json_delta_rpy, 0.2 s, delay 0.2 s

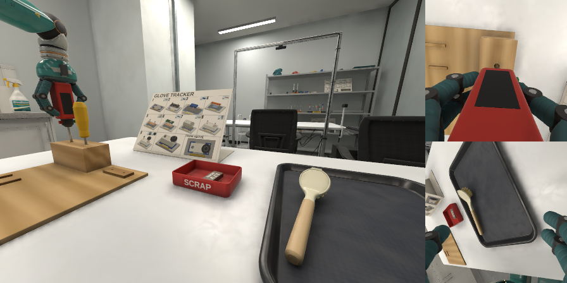R 437 -257 960, 23 60 -77, -27 -72 -64, 109, tips 0 -64 145, 12 63 146, -12 62 147. L 316 718 929, 0 0 -100, 98 18 0, 36, tips 0 27 145, 12 -26 146, -12 -26 146. Base. Head 34 11. Camera 169 53 932, 81 55 -20, 57 -82 0

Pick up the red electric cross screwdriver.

{"left": {"position": {"x": 0.3, "y": -0.3, "z": 3.1}, "grip": 0.17}}
